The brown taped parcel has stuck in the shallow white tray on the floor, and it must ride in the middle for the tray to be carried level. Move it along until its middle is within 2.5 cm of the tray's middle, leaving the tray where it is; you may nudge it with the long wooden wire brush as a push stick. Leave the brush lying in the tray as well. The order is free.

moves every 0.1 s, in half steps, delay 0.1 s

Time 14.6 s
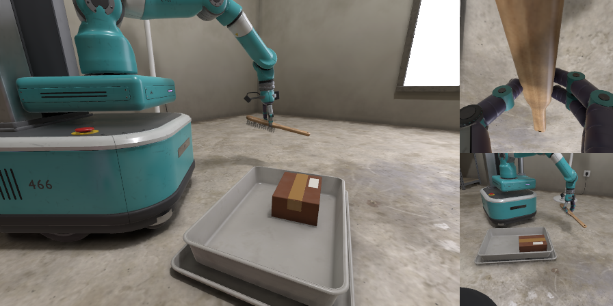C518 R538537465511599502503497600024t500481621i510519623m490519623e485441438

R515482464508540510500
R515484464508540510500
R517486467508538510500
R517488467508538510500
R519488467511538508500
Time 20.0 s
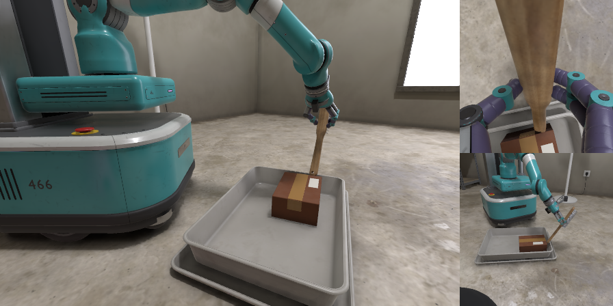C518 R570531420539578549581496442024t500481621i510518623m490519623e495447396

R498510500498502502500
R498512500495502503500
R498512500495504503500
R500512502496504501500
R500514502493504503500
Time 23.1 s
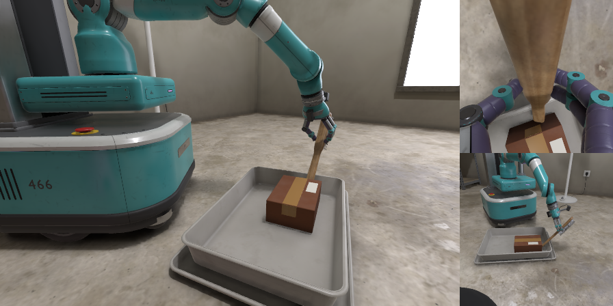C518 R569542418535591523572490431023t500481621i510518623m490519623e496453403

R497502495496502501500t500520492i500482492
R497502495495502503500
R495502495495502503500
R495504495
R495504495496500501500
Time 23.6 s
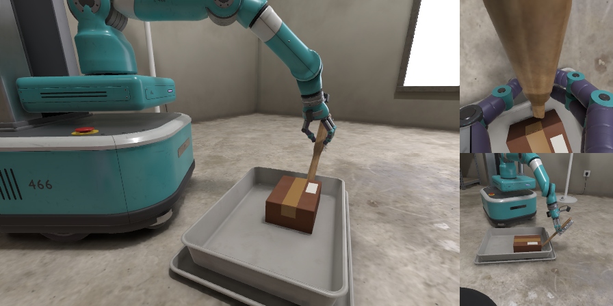C518 R568543416533592520571489430023t500480622i510518622m490518623e496453404

R495504495495502503500
R495502495495502503500
R495502495
R495502493496502501500t500521491i500483494
R495502493495502503500
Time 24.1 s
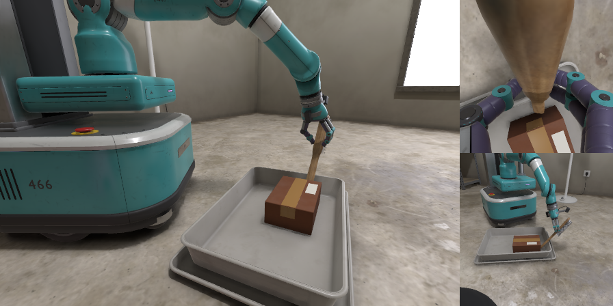C518 R567544415532593517571488430023t500480622i510517622m490518623e496452404

R495502493
R495502495497500504500
R495504495496502501500
R493504495496502501500
R493502493
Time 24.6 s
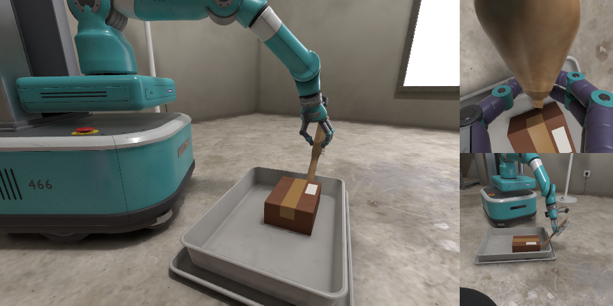C518 R566545414530594514570488429023t500480622i510517622m490518623e496452404

R495500493497502504500
R497502493
R495502493498500502500
R493500493498500502500
R495500495496502501500
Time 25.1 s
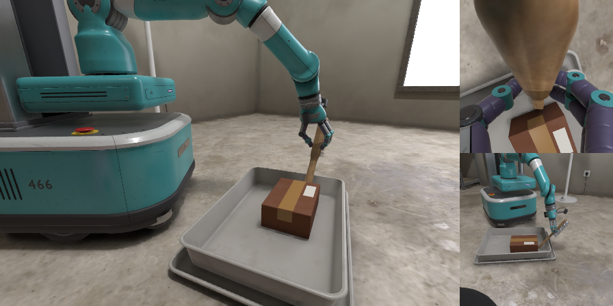C518 R565546412529595511569487429023t500480622i510517622m490518623e496452404

R495502493
R495504493498500502500
R495502493497500504500
R493502495
R493502495
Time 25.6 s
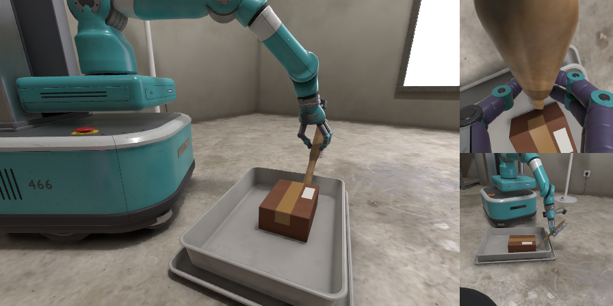C518 R563546410528596509569487429023t500480622i510517622m490518623e496451404

R491502492
R493502493
R495502495
hold
R498500498498502502500
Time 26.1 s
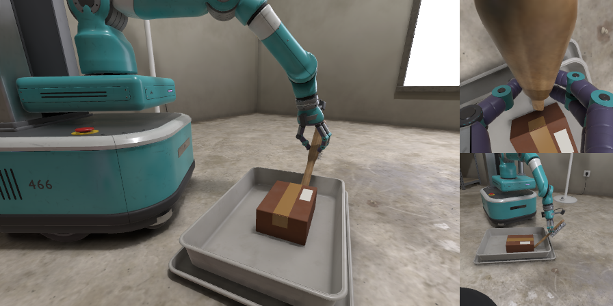C518 R562547409527596509569487429023t500480622i510517622m490518623e495450403

hold
R500500500500500500500
hold
hold
R502494500
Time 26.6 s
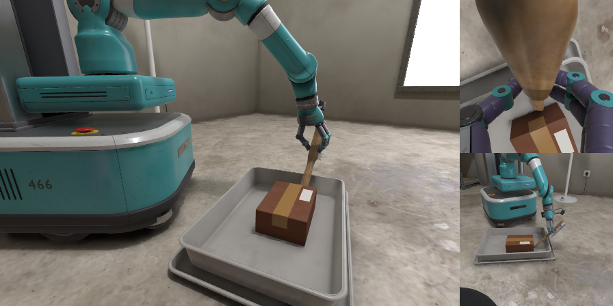C518 R562547409527596508569487429023t500480622i510517622m490518623e495450403

R504490501498502500500t500522491i500484494
R510482502498502502500
R514478501496502501500
R516478499496502501500
R516482499496504501500
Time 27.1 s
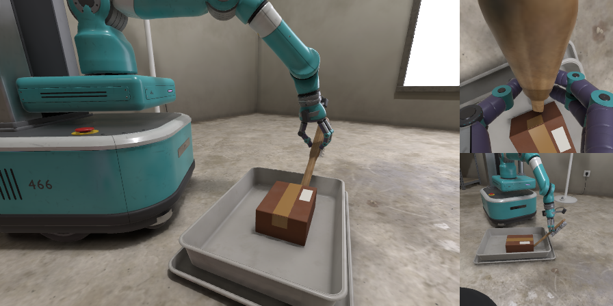C518 R564543409527596506568486428023t500480622i510518622m490518623e495450404

R518488499496504501500
R517492497496502501500
R513494496496502499500
R507496495
R501498496498500500500
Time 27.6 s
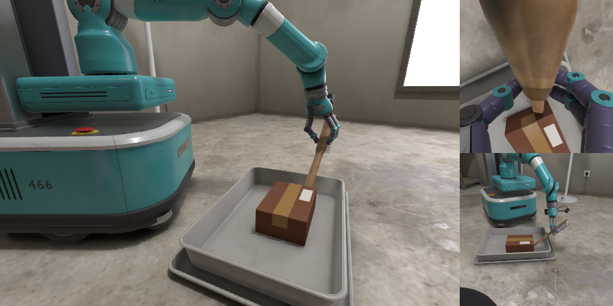C518 R567541408526596502566484427023t500480622i510518622m490518623e496453405

R495500495498500502500
R491502494495502503500
R487506491495502503500
R488506490495500503500
R486506489495500503500
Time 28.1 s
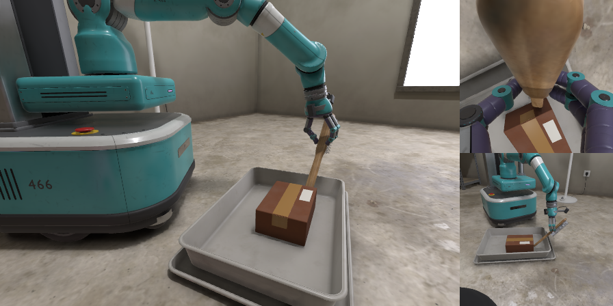C518 R566542406525597499566483427023t500480622i510518622m490518623e496452405

R487504491495502503500
R487504491495502505500
R489504494
R491504494495500503500
hold
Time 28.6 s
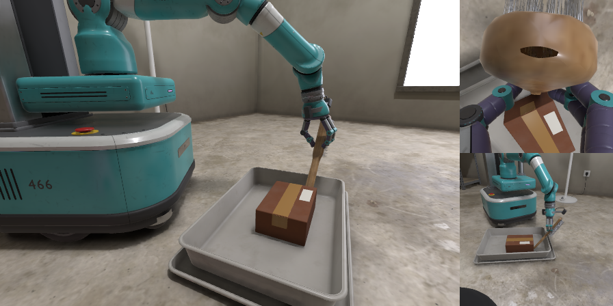C518 R563543404522598496566483427022t500480622i510518622m490517622e496451405

hold
hold
hold
R502500502502500498500
R502502502503500496500m500485494
R502502502503500496500
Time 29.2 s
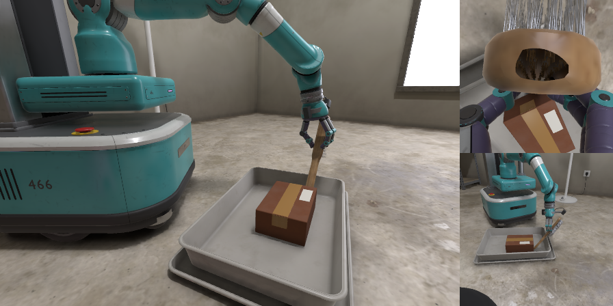C518 R562543404522597496566482427022t500481622i510518622m490516622e495451405

R503502505505498495500
R505504507505498493500
R505506507505498493500
R505506507508496491500
R505508505510496492500
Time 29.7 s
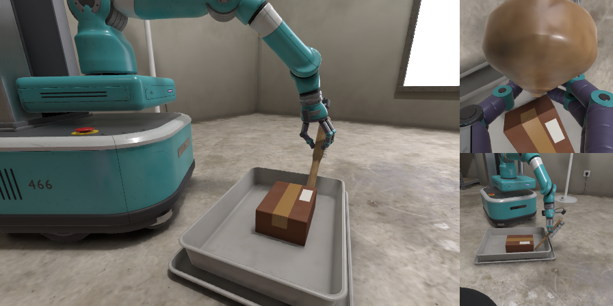C518 R564545406527596500566481427022t500481622i510518622m490516622e495450404

R507508505508496491500
R507508507508498491500
R505508507510498492500
R505508507510498490500i500482493m500485496
R505508505508496489500
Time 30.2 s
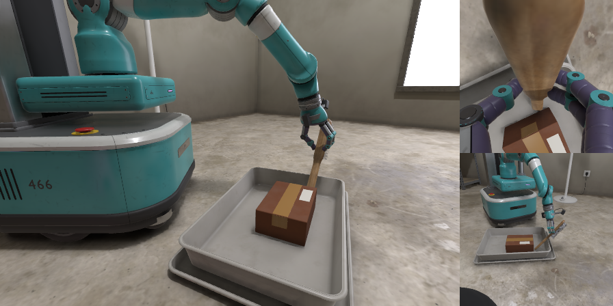C518 R565546407534594508566482427022t500481622i510518623m490517621e495451403

R504508503508496491500
R505508505510498492500
R505510505510498492500
R505508505510496492500i500480491m500486496
R505506505510496492500
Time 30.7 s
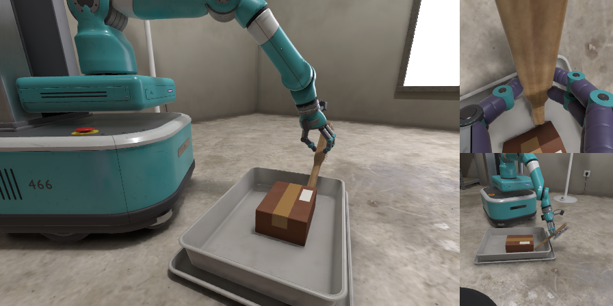C518 R566548409541590515567482428022t500481622i510519624m490516622e496451401

R507506505510498492500
R507506503510498490500
R507508503510498490500
R506508503510498492500
R507508503509498494500
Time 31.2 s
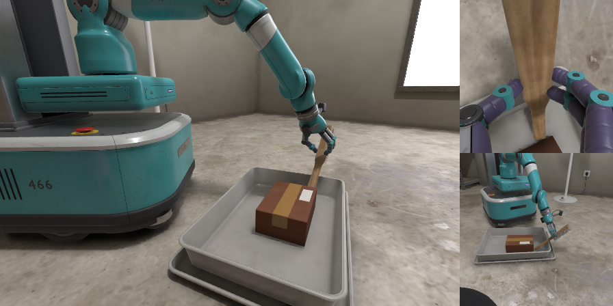C518 R568550410547585523567482428022t500481622i510519624m490516622e496453399

R507506503507498493500
R506506503507498493500
R504506501505498493500
R504506501
R502504500502500498500
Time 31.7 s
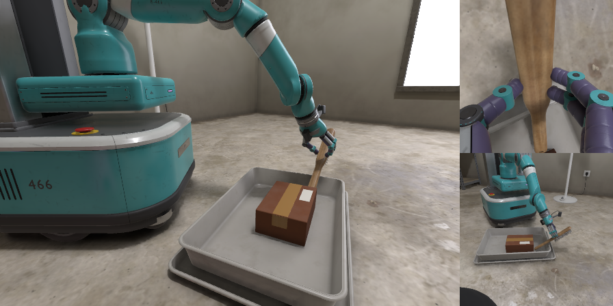C518 R569552411551582528567482428022t500481622i510519624m490516622e495457398

hold
R502500500t500516492i500487495m500486495
Rt500507497i500494499m500491497
Rt500491508i500506506m500505505
Rt500492507i500505505m500505505
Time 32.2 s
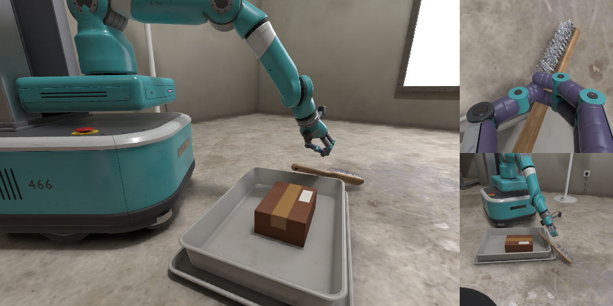C518 R569552411551581528567483428000t500498615i510503618m490503618e495458398

Rt500494506i500503504m500502504
Rt500501502i500498501m500498501
Rt500504501i500496501m500496501
Rt500504500i500496500m500496500
Rt500509496i500493497m500493497
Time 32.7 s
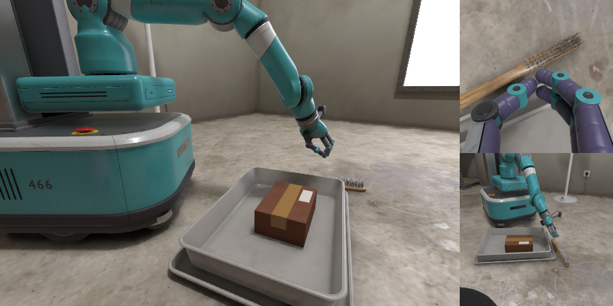C518 R569552411551581528567483428000t500494622i510505623m490505624e495458398

Rt500517490i500487493m500486493
Rt500522486i500483491m500482490
Rt500517490i500487494m500486493
R500500502498498500500t500507495i500495497m500495496
R500500502496494499500t500486501i500513501m500514501
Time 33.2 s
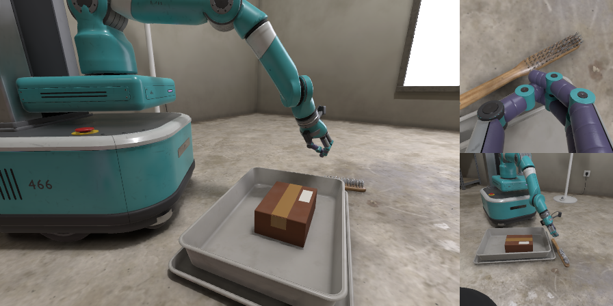C518 R569552411551581528567483428000t500502619i510500621m490499621e495458398

R497498506494490501500t500473502i500524502m500522502
R494498509492486500500t500475503i500521502m500526502
R491500513486478499500t500480502i500518502m500519502
R489500514482472499500t500491501
R486502518480470498500
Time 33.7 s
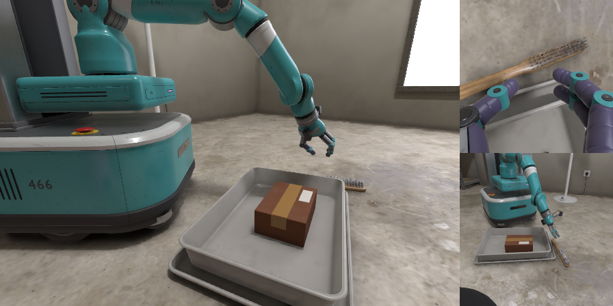C518 R568552413547584528576477440035t500474622i510523623m490524623e496457399

R484504521480468500500i500502500m500501500
R482504521480468500500
R481504523480468500500
R482506521480468500500
R484508519480468500500
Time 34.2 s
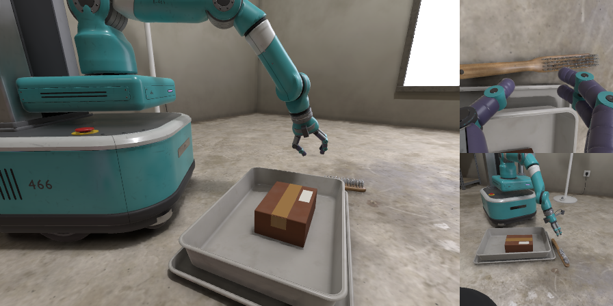C518 R564553418541588525589468468040t500472622i510527624m490526624e496455403

R484508519480468498500
R484508519480468498500
R484508519480468500500
R486506518480468500500
R487508516478468500500
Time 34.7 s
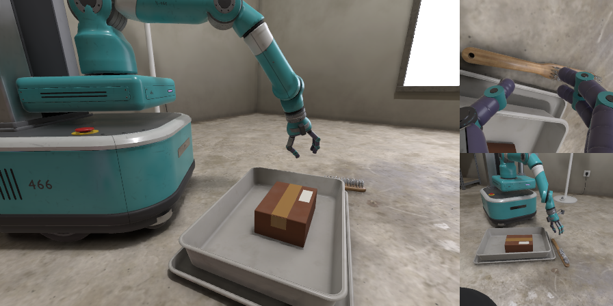C518 R560555423535592519593464501040t500472622i510527624m490526623e495454408

R487508516478468500500
R487510514480468498500
R488512512480468498500
R490512510480468500500
R490512512480468500500
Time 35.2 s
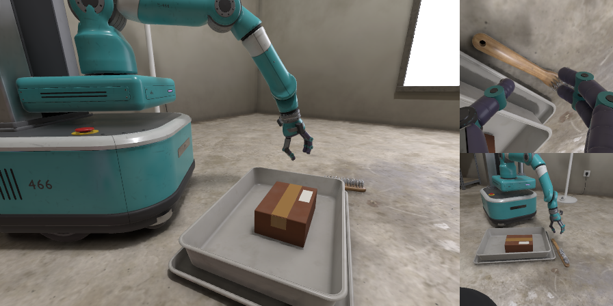C518 R556558427531594511588467534040t500472622i510527624m490526623e495455413

R490512510480468500500
R490514508480468498500
R492516509478468498500
R492518509478468500500
R492518509480468500500
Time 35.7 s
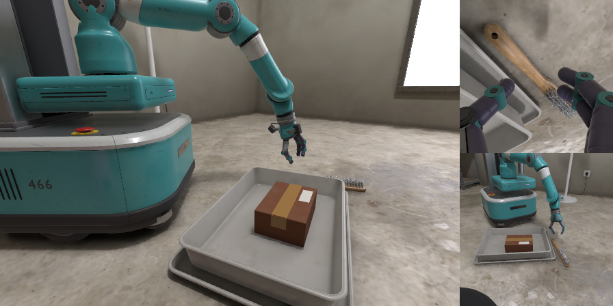C518 R554561429530595502574475563040t500472622i510527624m490526623e494458418

R495516505480468498500
R493518505480468498500
R495520505478468500500
R495520503480470500500
R495520503480472498500
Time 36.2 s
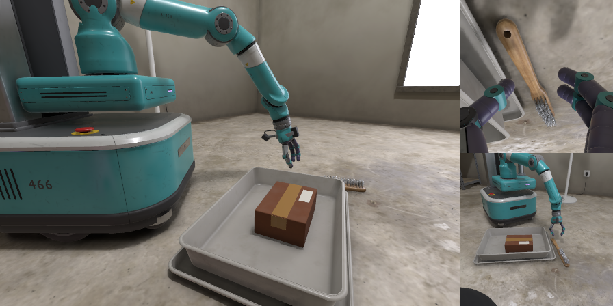C518 R552566430531595493552489585040t500472622i510527624m490526623e493463422

R496518501484474499500
R496518499488480500500
R498516500492486498500
R498516500494490499500
R498512498
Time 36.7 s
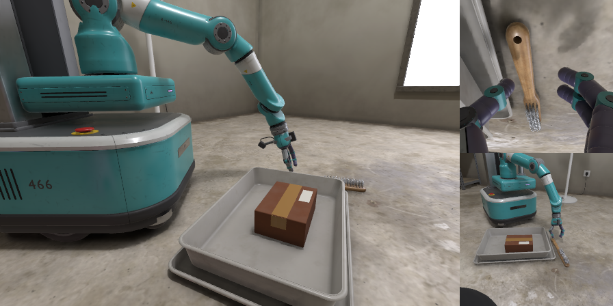C518 R551571430533593488536499593040t500472622i510527624m490526623e491468424

R500510498
R500506500
R500504500
hold
hold
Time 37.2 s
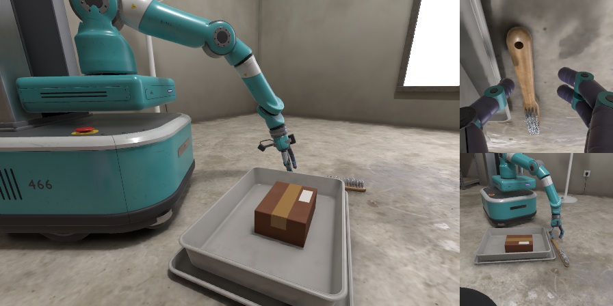C518 R551573430534593488534500594040t500472622i510527624m490526623e491470424

hold
R498502500
R498504500
R498508500
R500510498
R498510498
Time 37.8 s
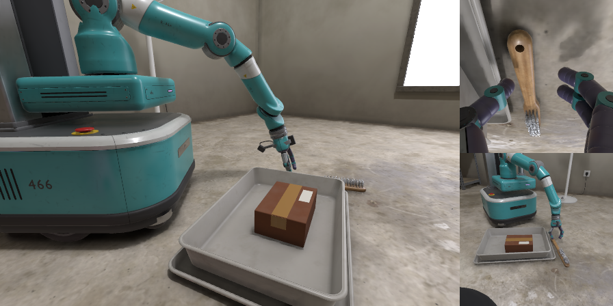C518 R551574430533593488534500594040t500472622i510527624m490526623e491471424

R498510498
R498510498
R500512498
R500512498
R500512498
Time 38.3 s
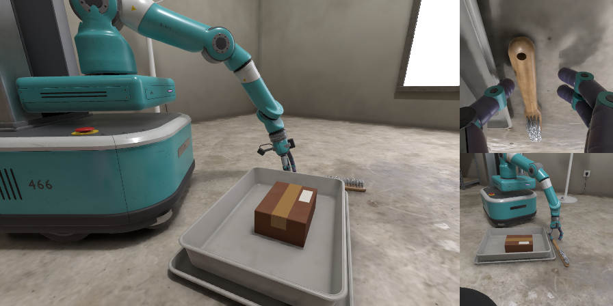C518 R551577429533593488535500594040t500472622i510527624m490526623e490474423

R500510498
R500510500
R500508502
R501506506
R502504509
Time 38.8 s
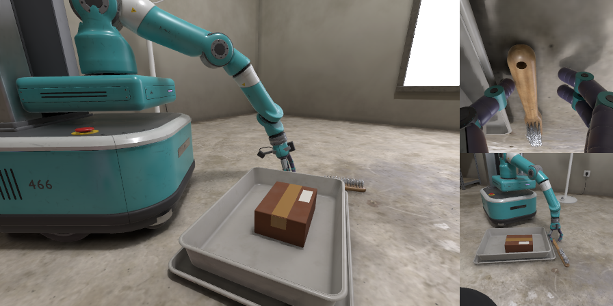C518 R551579429533593488535500594040t500472622i510527624m490526623e489478423

R505502507
R503502505
R500504500t500501500
R498506498
hold
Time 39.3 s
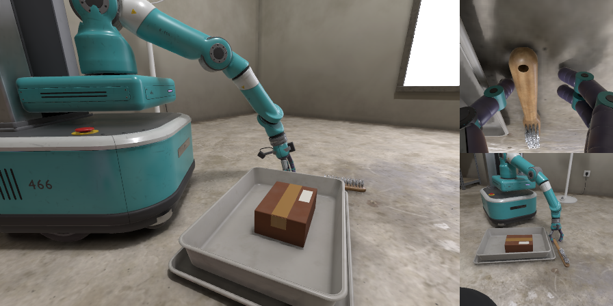C518 R551580430534593488534500594040t500472622i510527624m490526623e488480423

hold
Rt500502500i500498500m500498500
Rt500505500i500495500m500494500
Rt500505500
Rt500505500i500495500m500494500
Rt500505500i500494500m500494500
Rt500505500m500494500
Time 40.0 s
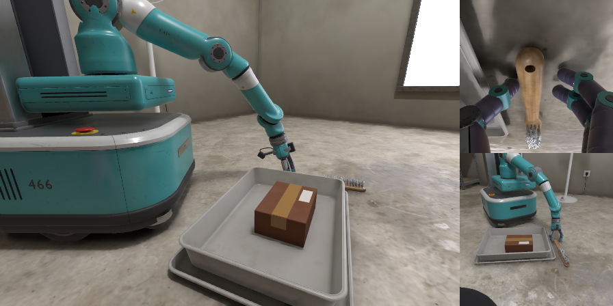C518 R551580430534593488534499594032t500477622i510526623m490521623e488480423

Rt500505500i500494500m500494500
Rt500505500i500494500m500494500
Rt500505500i500494500m500494500
Rt500500499i500493499m500499499
Rt500500499i500493499
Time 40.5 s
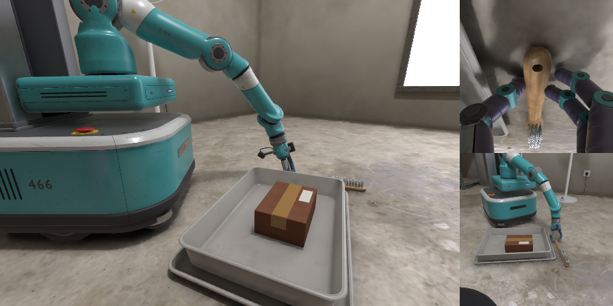C518 R552580430534593488534499594021t500483623i510523624m490514624e488480423

Ri500493499
Ri500494500
Ri500494500
Ri500494499
Ri500493499
Ri500497499
Rt500506498i500494498m500496499
Rt500512496i500490497m500492498
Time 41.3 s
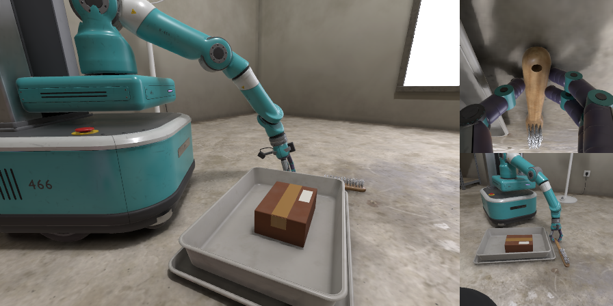C518 R551580430534593488535499594017t500483622i510517623m490513623e488480423

Rt500514495i500488496m500490497
Rt500512495i500488496
Ri500487496
hold
Rt500512496
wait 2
R498500498
R498498498
R498498500i500488496
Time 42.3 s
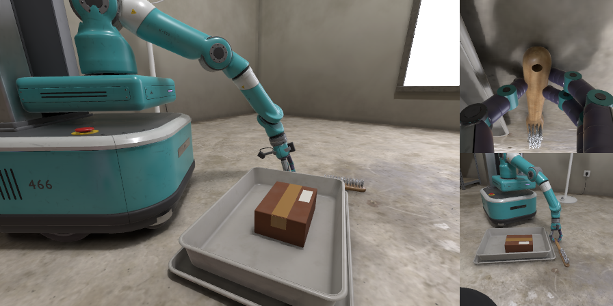C518 R551580430534593488535500594014t500485622i510516623m490511622e488480423

R498500502t500508497i500491497m500495498
R493500505t500509496i500490496m500494497
R489500506t500510496i500489496m500493497
R484500507
R482500509t500507497i500492497m500495498
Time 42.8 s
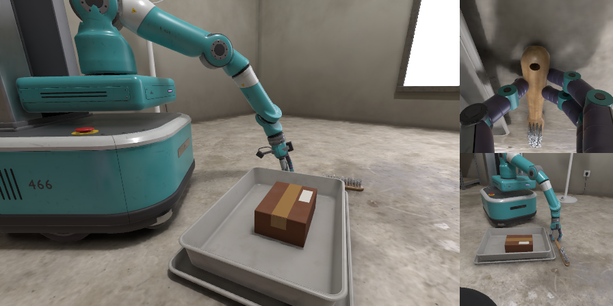C518 R550579431534593488535500594013t500486621i510515623m490511622e489478424

R478500510
R475500514
R471500515
R465500514
R462500515
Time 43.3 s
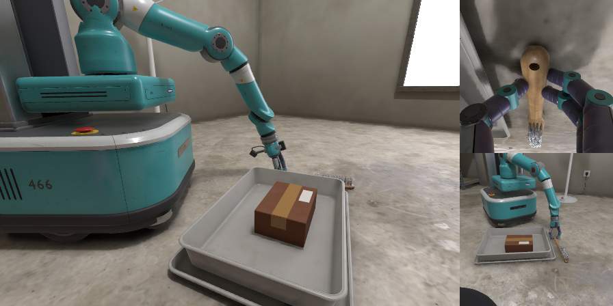C518 R543579434534593488534500594013t500486621i510515623m490511622e489472428

R462500517
R462502517
R462502517
R462502517i500492497
R464502518t500509497i500490497m500493498
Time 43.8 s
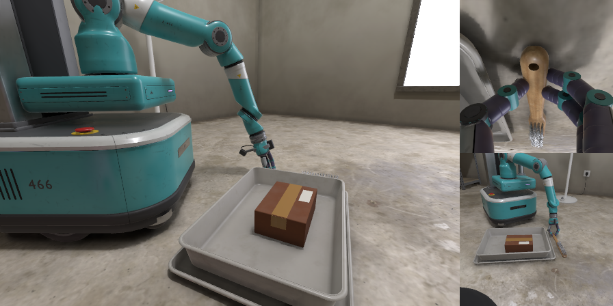C518 R534579439534593488534500594013t500486621i510515623m490511622e488468432

R462502519t500510496m500492497
R460500519t500511496i500489496
R460500517
R462500515m500491497
R462504515i500489496m500492497
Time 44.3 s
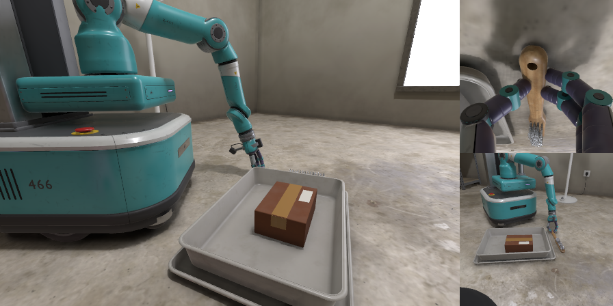C518 R525579443534593488534500594010t500488620i510514623m490510622e486464438

R462504517
R460504519
R460504519
R460504519
R462504517
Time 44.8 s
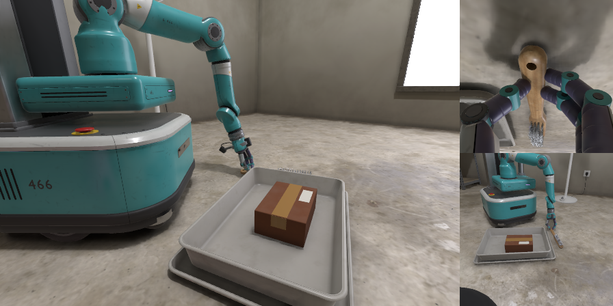C518 R515579448534593488534500594010t500488621i510514623m490510622e482462444

R462504515
R462502515
R465504514
R469504514
R473504513
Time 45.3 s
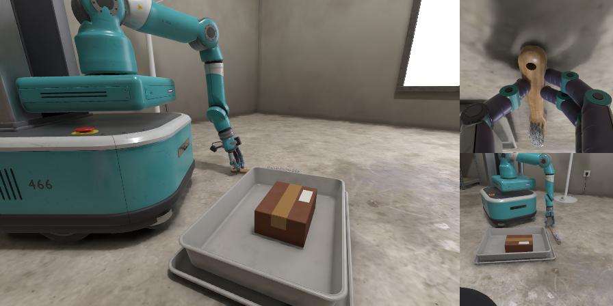C518 R505579452534593488534500594010t500488621i510513623m490510622e477461450

R477504512
R482504511
R486504508
R491504506
hold
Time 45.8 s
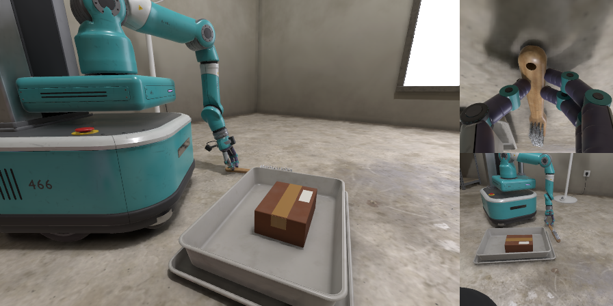C518 R500579455534593488534500594010t500488621i510513623m490510622e474461454

R498504502
hold
hold
hold
R500500500
hold
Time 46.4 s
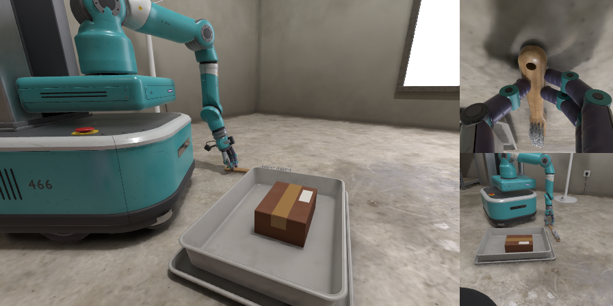C518 R500579455534593488534500594010t500487621i510513623m490510622e473461455

hold
hold
R500500500
hold
hold
hold
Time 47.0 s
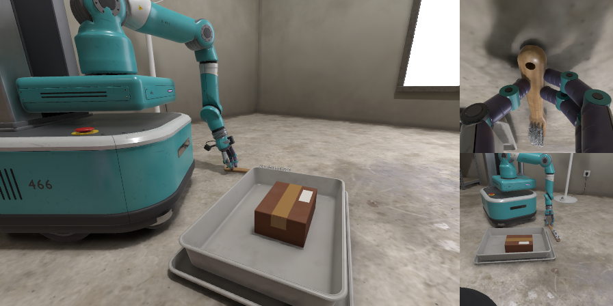C518 R500579455534593488534500594009t500487621i510513623m490509622e473461455

hold
R500502500t500505498i500496498m500498499
R500504500t500492501i500508500m500512501
Rt500480502i500517501m500517502
Rt500477501i500519500m500523501
Rt500479500i500515500
Rt500491500
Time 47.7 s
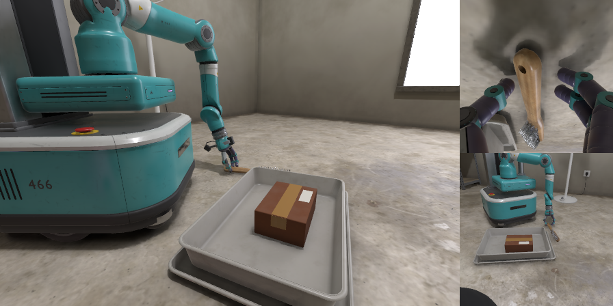C518 R500579455533593488534500594045t500469622i510529623m490527624e473461455

Rt500498500
Rm500502500
Rt500502500
R500498502
R500496502
